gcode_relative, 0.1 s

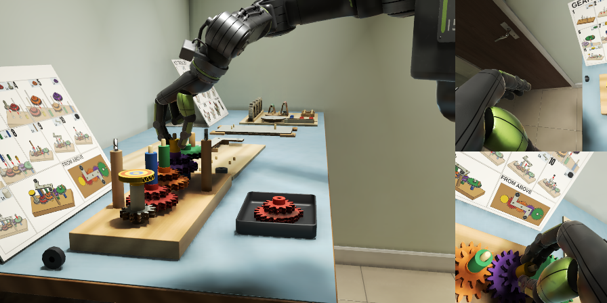R 439 -372 945, 0 0 -100, 65 -76 0, 12, tips 15 34 124, 24 62 125, 6 61 125, -10 43 56, -22 42 51. L 424 -45 1273, 0 0 -100, -100 0 0, 96, tips 15 12 123, 21 -106 124, 4 -106 125, -13 -107 122, -28 -104 102. Base. Camera 665 493 1108, -35 -91 -20, -93 36 0

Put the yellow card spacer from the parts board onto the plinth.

T1 G91 G1 X0.3 Y-0.1 Z-0.1 A0.0 B0.0 C0.0 S14.8
T1 M100 (thumb) -0.4 -3.2 0.5
T1 M100 (index) 0.8 2.9 0.5
T1 M100 (middle) 0.0 2.2 0.4
